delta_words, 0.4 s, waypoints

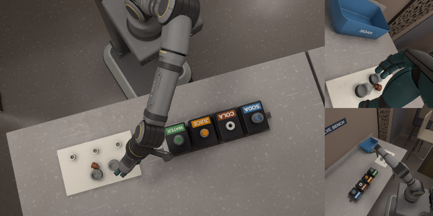R -95 930 -47, 0 100 1, -70 0 -71, 52, tips 12 7 104, 18 72 105, 3 72 105. Base. Camera 1094, 0 99 14, 100 0 0

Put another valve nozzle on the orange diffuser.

R left 100 down 8 near 35 cw 2 open 1t499499500i500500500m500500500 B500500500
